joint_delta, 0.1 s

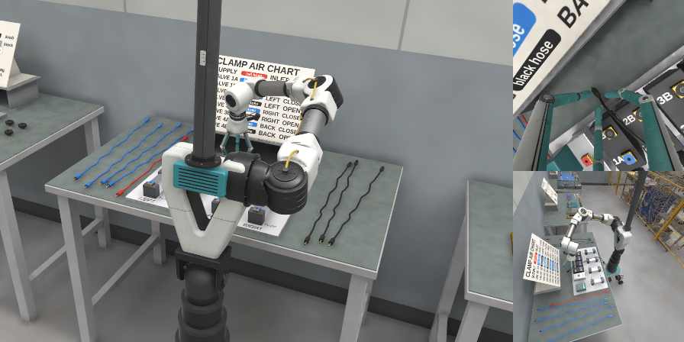R joints 115 5 -116 74 -78 61 49, 642 132 904, 29 9 -95, -91 -27 -30, 30, tips 0 -22 199, 18 10 199, -19 11 200. Torso joints 281. Base. Camera -998 -439 1803, 84 25 -48, 31 -95 5

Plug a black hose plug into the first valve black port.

R483485504461514512463499t500500500i499500500m500500499
